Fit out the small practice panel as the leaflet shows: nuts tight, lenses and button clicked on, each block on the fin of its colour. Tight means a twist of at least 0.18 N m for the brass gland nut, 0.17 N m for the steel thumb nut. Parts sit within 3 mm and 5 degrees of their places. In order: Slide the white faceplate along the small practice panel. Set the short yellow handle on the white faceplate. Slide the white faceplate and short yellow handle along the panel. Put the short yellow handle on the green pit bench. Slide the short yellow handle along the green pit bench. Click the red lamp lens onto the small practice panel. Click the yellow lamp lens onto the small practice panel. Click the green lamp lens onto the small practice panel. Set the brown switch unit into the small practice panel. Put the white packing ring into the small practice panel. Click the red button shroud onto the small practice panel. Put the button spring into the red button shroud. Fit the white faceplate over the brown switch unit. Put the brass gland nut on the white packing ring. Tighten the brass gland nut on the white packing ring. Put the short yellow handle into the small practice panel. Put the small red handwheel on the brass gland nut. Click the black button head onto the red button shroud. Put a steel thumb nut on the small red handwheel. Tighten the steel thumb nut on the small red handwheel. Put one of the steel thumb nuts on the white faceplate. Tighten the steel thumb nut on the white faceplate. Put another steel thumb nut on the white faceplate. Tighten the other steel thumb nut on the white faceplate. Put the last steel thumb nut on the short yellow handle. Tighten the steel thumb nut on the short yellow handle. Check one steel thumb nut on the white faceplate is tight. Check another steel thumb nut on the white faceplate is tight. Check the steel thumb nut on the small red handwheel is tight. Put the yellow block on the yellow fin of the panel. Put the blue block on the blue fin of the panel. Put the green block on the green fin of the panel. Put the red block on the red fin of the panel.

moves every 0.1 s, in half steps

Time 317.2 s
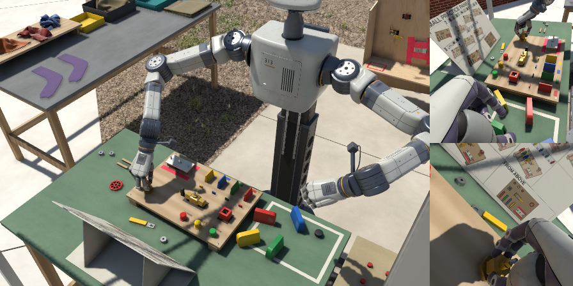C541 R427774507501600500458500409020t515530624i525563625m505566625r491540558l479539553e436707610 L568727450495587549599500511014t515474625i515433626m507457574r490460566l479461559e660692476

R497500502501600502500r499501499l500501499
R498500501501610502500
R497500502501614502500
R497500502500586503500t505525491m500485494r500501499l500501499
R496500505501544502500
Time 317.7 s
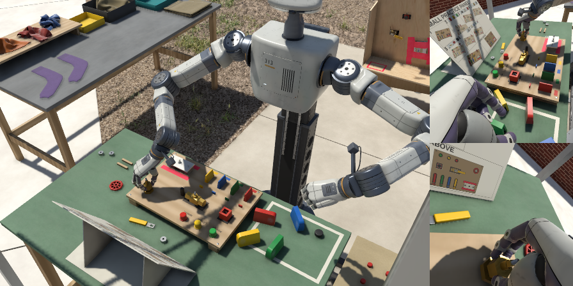C541 R427774506499600499405499468020t508530623i525561625m506568626r490541557l478541552e441720599 L568728450495587550599500511014t515474625i515433626m507457574r490460566l479461559e660692476

Rt511525491i497489496m500483493r500501499l500501499
hold
Rt513526491i496489496m499482493r500502499
R496498508t509517495i497493498m498488496r500501500
Rt502504499i499498499m499497499r500499500
R496496508t500499500i500501500m500501500
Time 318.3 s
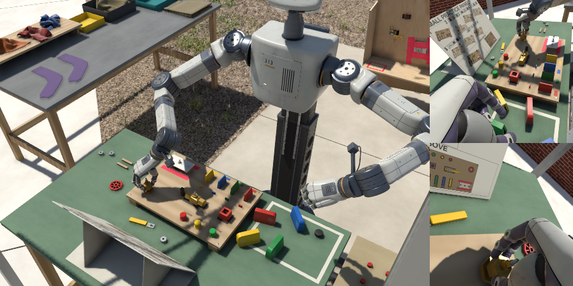C541 R427774506499600500405499470022t509529624i526563625m507568626r490542556l478541551e442720597 L568728450495587549599500511014t515474625i515433626m507457574r490460566l479461559e660692476

Rt499497500i500502500m501504500
R500496503500492500500t499494500i500507500m500508500r500500501l500499501
R502500499500470500500t503490500i500511499r500498503l500499504
R502500499502448499500t505493501i498510500m499503500r500499505l500499503e485476539
R502502499500436500500i498504500l501499506
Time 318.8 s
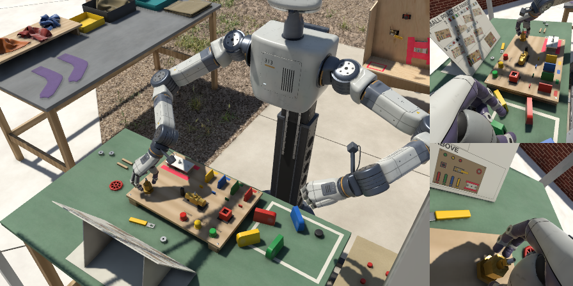C541 R427773507499600501411500455040t512519624i525574625m507575625r490539559l478540554e440718601 L568728450495587549599500511014t515474625i515433626m507457574r490460566l479461559e659692476

R500500500499442498500t503500501r500499503l501499504
R501504502499464498500t502501500r500501504l501499504
Rr500501504l500500502
hold
hold
